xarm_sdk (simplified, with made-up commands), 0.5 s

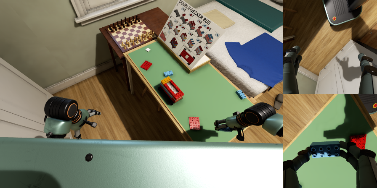R 282 -438 121, 0 0 -100, 12 99 0, 57, tips 0 -47 145, 12 27 146, -12 27 147. L 259 255 197, 0 0 -100, -93 36 1, 126, tips 0 75 145, 12 -74 147, -12 -74 147. Base. Camera 118 -3 817, 46 1 -89, 2 -100 0
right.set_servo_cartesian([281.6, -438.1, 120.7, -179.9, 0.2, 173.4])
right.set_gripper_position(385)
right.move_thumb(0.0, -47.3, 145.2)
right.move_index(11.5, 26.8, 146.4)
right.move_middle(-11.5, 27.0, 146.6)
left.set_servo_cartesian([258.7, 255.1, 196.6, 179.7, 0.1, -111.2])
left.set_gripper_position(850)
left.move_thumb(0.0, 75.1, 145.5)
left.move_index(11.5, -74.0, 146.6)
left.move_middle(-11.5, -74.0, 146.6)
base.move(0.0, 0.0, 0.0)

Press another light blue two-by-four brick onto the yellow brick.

right.set_servo_cartesian([360.2, -353.4, 165.5, -180.1, 0.2, 182.5])
right.set_gripper_position(286)
right.move_thumb(0.0, -12.3, 138.2)
right.move_index(11.5, 0.8, 137.5)
right.move_middle(-11.5, 1.0, 137.6)
left.set_servo_cartesian([258.3, 255.3, 196.8, 179.7, 0.1, -111.2])
base.move(0.1, -0.1, 0.0)
